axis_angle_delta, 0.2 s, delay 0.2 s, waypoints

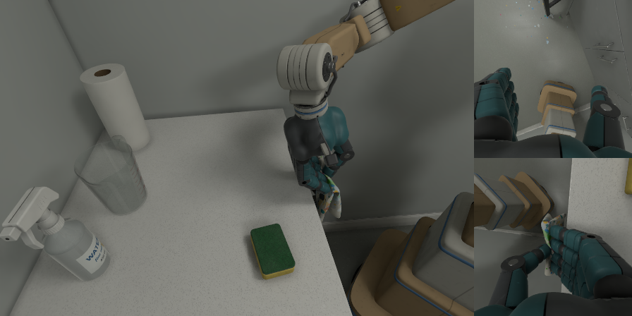R 348 -446 65, -19 18 -96, 68 -68 -26, 0, tips 0 -17 180, 43 5 184, 14 5 184, -14 5 184, -43 5 183. L 652 242 89, 0 0 -100, 29 -96 0, 156, tips 0 97 180, 43 -93 183, 14 -93 183, -14 -93 183, -43 -93 183. Camera 766 -301 516, -51 -51 -70, -66 75 -6

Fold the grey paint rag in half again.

right position: 3.8 -3.8 -1.4; rotation: -0.66 -0.55 -0.51 0.6; thumb: 0.0 1.2 -0.4; index: 0.0 -0.5 -0.2; middle: 0.0 -0.5 -0.2; ring: 0.0 -0.5 -0.2; little: 0.0 -0.5 -0.2
left position: 0.0 0.0 0.0; rotation: 0.36 0.68 -0.64 0.3
